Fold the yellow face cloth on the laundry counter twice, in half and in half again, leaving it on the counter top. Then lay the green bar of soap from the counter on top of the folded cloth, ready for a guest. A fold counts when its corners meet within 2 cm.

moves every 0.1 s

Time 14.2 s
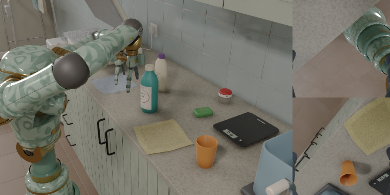C528 R490606468500600500526500597083t500451596i500549597e455573416 L474629528499600500474500403083t500550596i500451597e443607579

R498499499 L498499499
L498498499
R498498499e500504502 Le502501499
Re500507503 Le503504499
R499499499e500509504 Le503505499
Re499509504 L499499500e503505499
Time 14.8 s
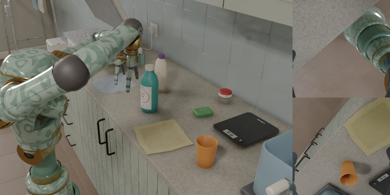C528 R490606468500600500526500597083t500450596i500549597e454575417 L473629528499600500474499403083t500550596i500451597e444608579

R498500499e500509504 Le502504499
Re500506503
hold
hold
hold
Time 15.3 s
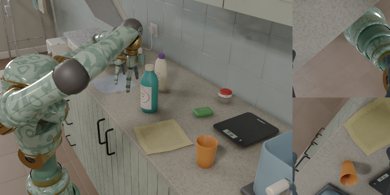C528 R489606468500600500526500597083t500450596i500549597e454577418 L473629528499600500474499403083t500550596i500451597e444609579

hold
R509519502500494495500t500503500i500496500
R520538504500489491500t500512500i500488500
R525546504500487489500t500512500 L499500499
R525545504500487489500t500510499i500490499e511521500
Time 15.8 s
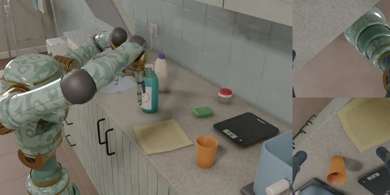C528 R498621470512599500511498599065t500462597i500538597e458584417 L474629528499600500474499403083t500550596i500451597e444610579

R524545504500487489500t500507500i500490500
R523546504501487489500t500505500i500489500
R524546504502486489500t500505500i500488500
R524546504503487489500t500505500i500495500
R524546504503487490500t500506500i500495500e508529503
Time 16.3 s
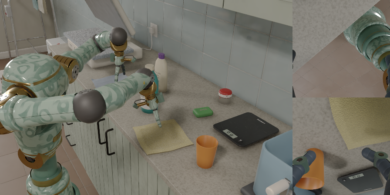C528 R512646472530595508486496599044t500470597i500525597e463598417 L474629528499600500474499403083t500550596i500451597e444609579

R524545504503487490500t500507500i500497500e507530504
R525545504504487489500t500500499i500493499e506533505
R522542504504488490500t500513497i500476492e504533505
R513527502502492494500t500505500i500494499e502521505
R504509500t500502500i500506501
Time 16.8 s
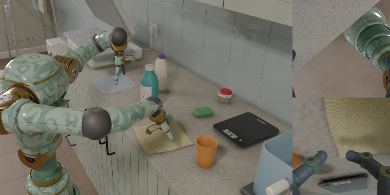C528 R523665475541589520467495594019t500481596i500511594e465612419 L474629528499600500474499403083t500550596i500451597e444610579

Rt500497501
hold
hold
hold
R498498499
R497497499
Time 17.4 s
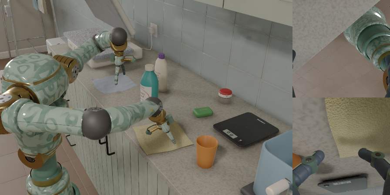C528 R523665475541589520467495594033t500478596i500522596e465612419 L474629528499600500474499403083t500550596i500451597e444609579

hold
hold
hold
R499517498
R498532498
R498530499
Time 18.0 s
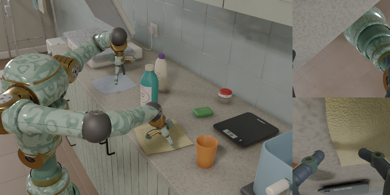C528 R523672474541589520467495594033t500478596i500522596e465616419 L474629528499600500474499403083t500550596i500451597e444609579

R499520499
R499509499
R498505499
Rt500499501
hold
Ri500500501
R498504499
Rt500503502i500495501
Rt500504501i500495500
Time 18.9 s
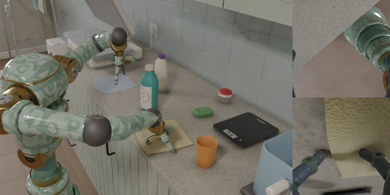C528 R523676474542589519466495594032t500479596i500522597e465619420 L473629528499600500474499403083t500550596i500451597e444609579

R498504500
R498504500t500505500i500494500
Rt500505500
Ri500495500
Rt500506500i500494500
hold
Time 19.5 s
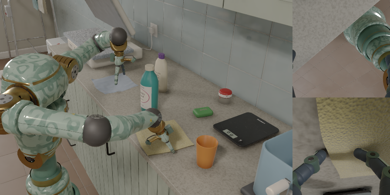C528 R523676474542589519467495594026t500480597i500516597e465619420 L473629528499600500474499403083t500550596i500451597e444609579

Ri500494500
Ri500494500
Rt500507499i500494499
Ri500494499
Rt500502499i500494499
hold
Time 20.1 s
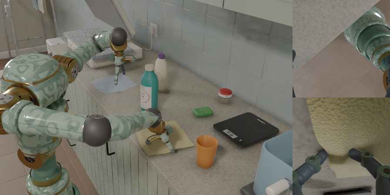C528 R523676474542589519467495594020t500481597i500512597e465619420 L473629528499600500474499403083t500550596i500451597e444609579

Ri500495500
Rt500501500i500495500
Rt500501500
Rt500514496i500483491
Rt500526488i500469476
Rt500533479i500465462
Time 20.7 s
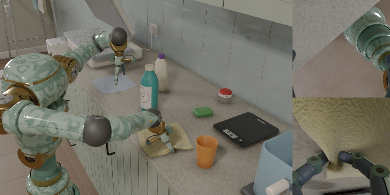C528 R523676474541589519467495594007t500484595i500502593e465619420 L474629528499600500474499403083t500550596i500451597e444609579

Rt500528481i500471469
Rt500527482i500473472
R498502500501500500500
hold
hold
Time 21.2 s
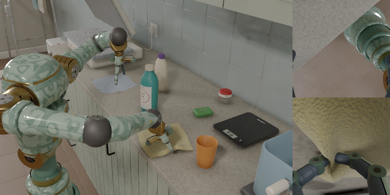C528 R523676474542589520467495594000t500487594i500498591e465619420 L473629528499600500474499403083t500550596i500451597e444610579

R495492511
R492481522
R492472526502501500500t500525485i500475476
R491470524504502501500t500519491i500480486e502483512
R491476524509501503500t500512496i500488494
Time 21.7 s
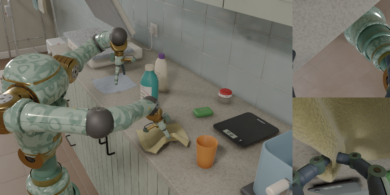C528 R521668483541589521468493594000t500487594i500498591e466614425 L474629528499600500474499403083t500550596i500451597e444609579

R491486526513501505500
R491497527516501505500t500514494i500487492
R492505527517502505500i500486492
R492511525517502505500
R493514521516501505500i500486491
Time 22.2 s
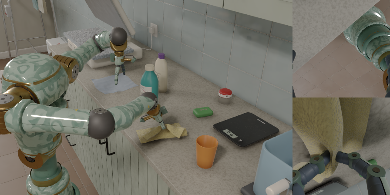C528 R516666499534583545473463589001t500486596i500498593e466619428 L474629528499600500474499403083t500550596i500451597e444609579

R495510511511501503500t500515494
R497503503
hold
Rt500515493i500485490
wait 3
R498500500
hold
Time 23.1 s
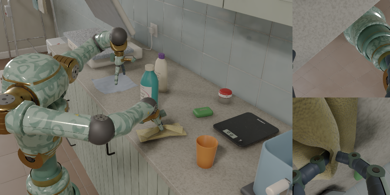C528 R515669502532579552474454585001t500487596i500498593e466624428 L474629528499600500474499403083t500550596i500451597e444609579

hold
hold
R501502499500503500500
R502505499500505500500
R501503499500504500500t500510496i500493496
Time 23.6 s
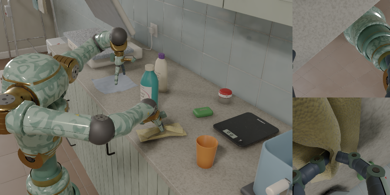C528 R516671502534579550478455586001t500487596i500498593e466624429 L474629528499600500474499403083t500550596i500451597e444609579

R499500500t500500499i500510502
R498498501t500492501i500522504
R498498502t500491501i500524504
R498497502t500492501i500517502
R498497502t500497500i500507500
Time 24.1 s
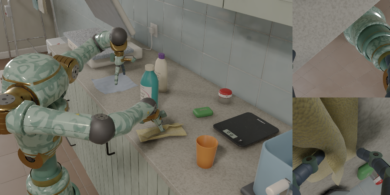C528 R516670503534579550479455586032t500478597i500521597e466624430 L474629528499600500474499403083t500550596i500451597e444609579

R498498502
R498498502
R496497508
R494496514
R493495517
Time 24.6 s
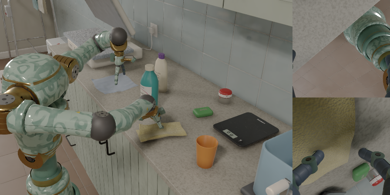C528 R515669508534579550479455586033t500478597i500522597e466624433 L474629528499600500474499403083t500550596i500451597e444609579

R494495516
R495497510
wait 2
R499499499
hold
R499498499
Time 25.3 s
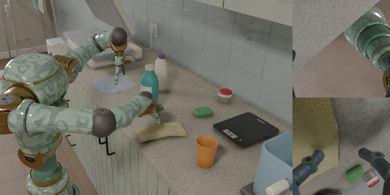C528 R514668512535579550479455586033t500478597i500522597e466623437 L474629528499600500474499403083t500550596i500451597e444609579

R500490494
R499482487e502487488
R490479478497500499500
R478480470495500499500 L500501497500502500500t500496500i500506500
R467483466493500498500 L506512487502512499500t500488500i500512500e506485497
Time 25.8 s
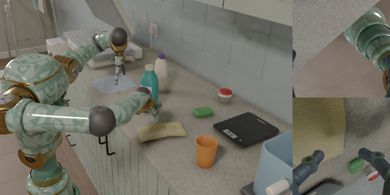C528 R510660503535581547478458588033t500478597i500522597e467616427 L474629528499600499473499404083t500549597i500452597e444609578

R461486464491500498500 L513523477503522498500t500488500i500512500
R458489464490500498500 L517530470503527498500t500490500i500511500
R457490464491500498500 L518532469503527498500t500493500i500511500
R457489464491500497500e488480472 L518533469503527498500t500495500i500511500
R457489464491499497500e486479474 L519534468502528497500t500495500i500511500
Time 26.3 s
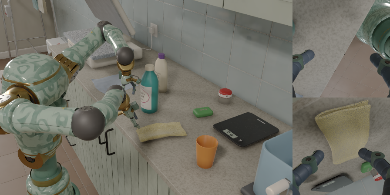C528 R489654484539586533477474594033t500478597i500522597e462605409 L483645514503600505434506425052t500533597i500470597e456591568

R457490465490499498500e485479475 L519533468502528497500t500495500i500504500
R460491467491500499500 L518532469502527497500t500493500i500505500
R475493479494500499500 L518531470501527497500t500492500i500504500
R490497492 L516529472501526497500t500500499i500503500
L509518483500517498500t500492498i500517495
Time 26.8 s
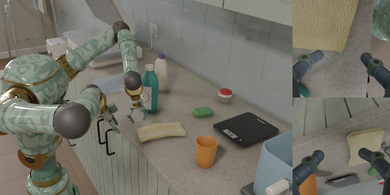C528 R474651471541588523476486596033t500478597i500522597e456598400 L493662498511599504406511466036t500525597i500478597e474588549

L502505494500506499500t500496500i500501500
L499499500t500490499i500511497
Lt500500501i500493502
Li500494501
hold
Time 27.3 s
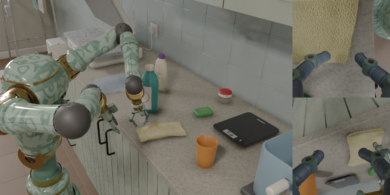C528 R474651471541588523476486596033t500478597i500522597e456598400 L494664496512599504405512472026t500519596i500483597e475589547

L498498500
R499499500
hold
hold
L499498499
R499499500 Le500503502
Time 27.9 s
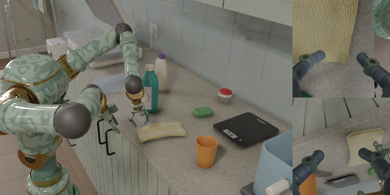C528 R475651471541588523476486596033t500478597i500522597e456598400 L494663496511599504405512471031t500521597i500479597e475589548

Re499503499 Le499507503
Re498505498 Le498510504
Re498507498 Le497510504
Re498507498 Le497510503
Re498507498 L498499500e497509502
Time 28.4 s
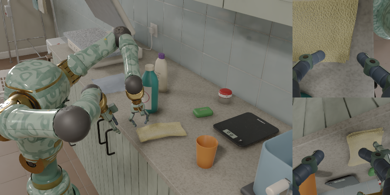C528 R475651471541588523476486596033t500478597i500522597e455600400 L494663496511599503405512471031t500521597i500479597e473593550

R499500499 L498500500e499507501
hold
hold
R498500500
hold
hold
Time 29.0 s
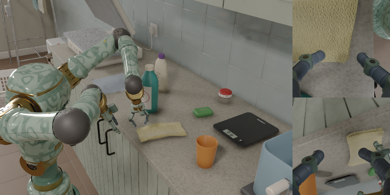C528 R475651471541588523476486596033t500478597i500522597e455601400 L494664496511599504405512471031t500521597i500479597e473595550

L500517501500502500500
L500533503500504499500
L500532502
L499521501500501500500
L498510500
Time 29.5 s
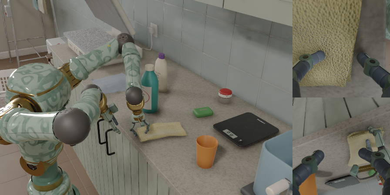C528 R475651471541588523476486596033t500478597i500522597e455601400 L494676497512599503404512475030t500520596i500479597e476600548

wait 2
Lt500502500
Lt500496500i500505500
hold
R499499500
Lt500496500i500505500
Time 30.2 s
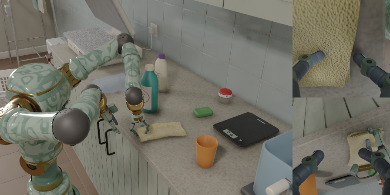C528 R475651471541588523476486596033t500478597i500522597e455601400 L494676497512599503404512475027t500516596i500479597e476600548

L499502500t500496500
hold
Lt500496501i500501500
hold
Lt500496500i500500501
Lt500495500
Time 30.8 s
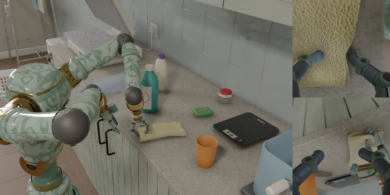C528 R474651471541588523476486596033t500478597i500522597e455601400 L494676497512599503404513475022t500511596i500478597e476600548

Lt500495500
Lt500495500
Lt500495500
Lt500494500
Lt500495500
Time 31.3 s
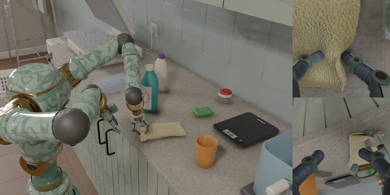C528 R475651471541588523476486596033t500478597i500522597e455601400 L494676497512599503404513475016t500505597i500478597e476600548

Lt500494500
Lt500494499
Lt500496498i500506499
Lt500493495i500514497
Lt500491494i500517495
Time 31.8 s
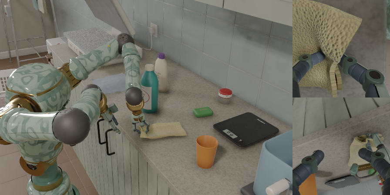C528 R475651471541588523476486596033t500478597i500522597e455601400 L494676497513599503404513475009t500499596i500479596e476600548

hold
hold
Lt500494497
L501494500499500502500
L507481502499500505500
L513471504498500508500
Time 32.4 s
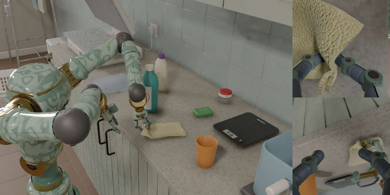C528 R475651471541588523476486596033t500478597i500522597e455601400 L497671498508600502404508475004t500497595i500483596e475599549

L516468505498500510500
L522470507497501512500i500514496
L530475508497501512500e504505497
L535484510497501511500
L539494511498501508500t500493496
